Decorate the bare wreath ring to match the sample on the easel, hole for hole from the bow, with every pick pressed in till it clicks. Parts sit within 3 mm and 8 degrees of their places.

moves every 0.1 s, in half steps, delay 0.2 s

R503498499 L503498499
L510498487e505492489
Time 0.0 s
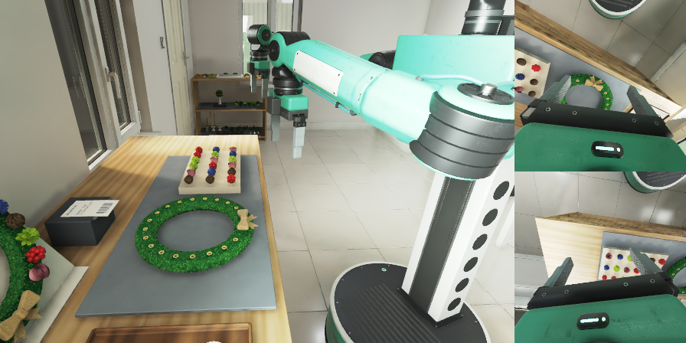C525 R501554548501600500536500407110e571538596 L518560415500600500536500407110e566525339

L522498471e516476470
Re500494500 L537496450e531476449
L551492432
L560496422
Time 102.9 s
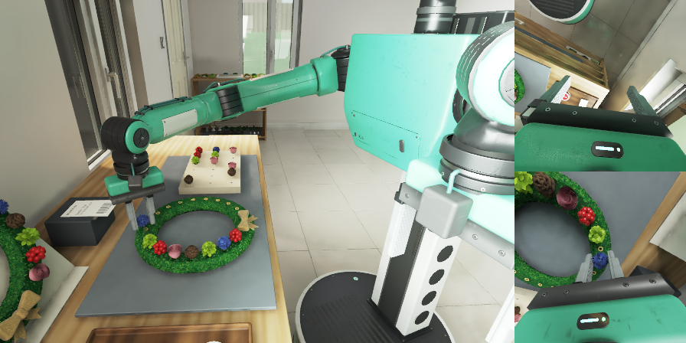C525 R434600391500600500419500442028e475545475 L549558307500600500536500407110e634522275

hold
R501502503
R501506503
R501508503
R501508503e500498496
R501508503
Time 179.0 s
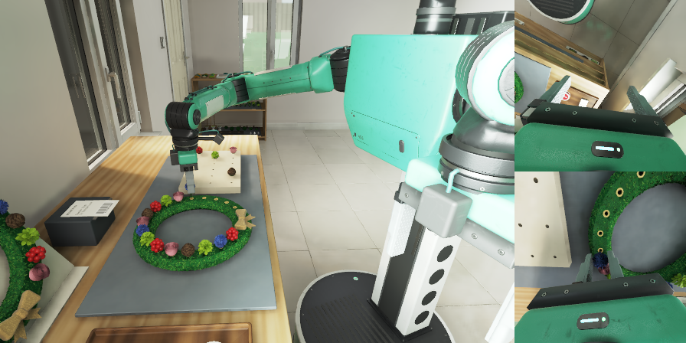C525 R452603438501600500528500404028e481545526 L549558307500600500536500407110e634523275

R502508501
R502508501
R501508503
R501510503
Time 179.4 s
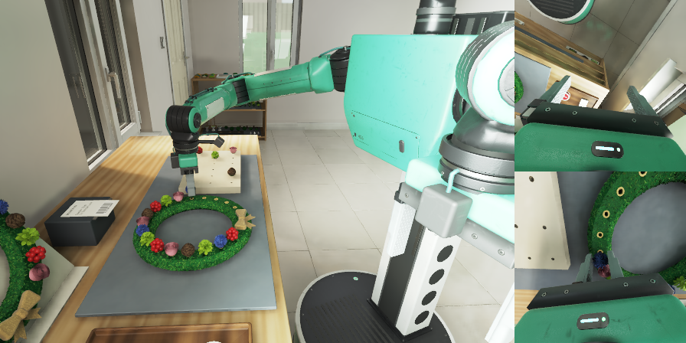C525 R452605438501600500528500404028e481546526 L549558307500600500536500407110e634523275

R501510503
R502508501
R502506501e498496496
R501506503
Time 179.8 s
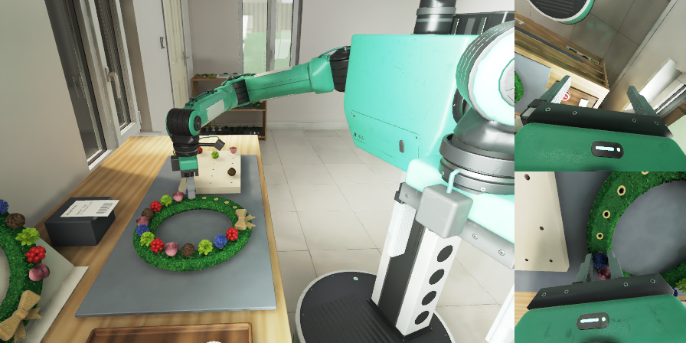C525 R452606438501600500528500404028e481547526 L549558307500600500536500407110e634523275

R501504503
R501504503
hold
hold
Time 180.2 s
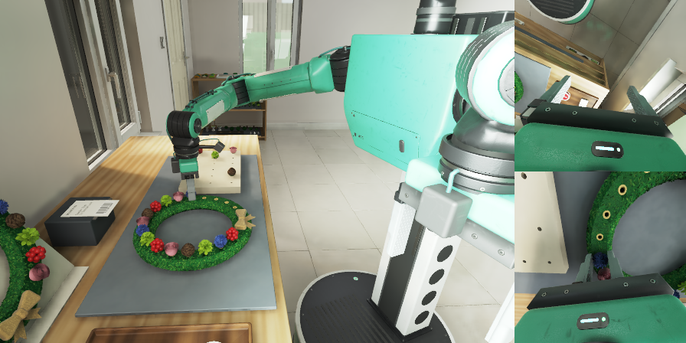C525 R452608438501600500528500404028e481547526 L549558307500600500536500407110e634522275

R501498503
R501494503
hold
R502494501
hold
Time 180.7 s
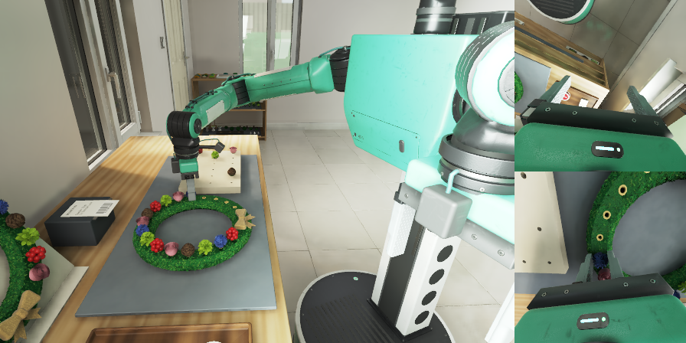C525 R452608438501600500528500404028e481547526 L549558307500600500536500407110e634522275

hold
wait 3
R502498501500500500515
R502498501500500500511
hold
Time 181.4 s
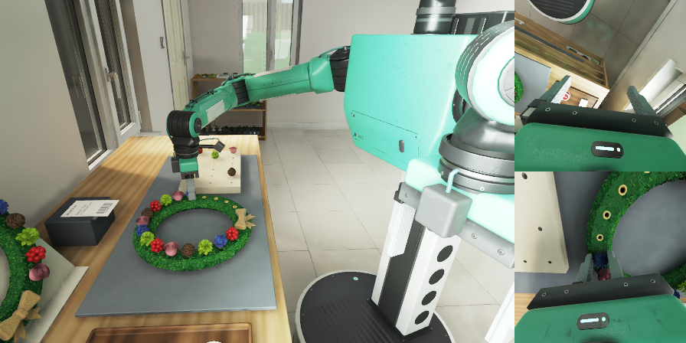C525 R452608438501600500528500404028e481547526 L549558307500600500536500407110e634522275

hold
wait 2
R501488503
R501476503
R502464504
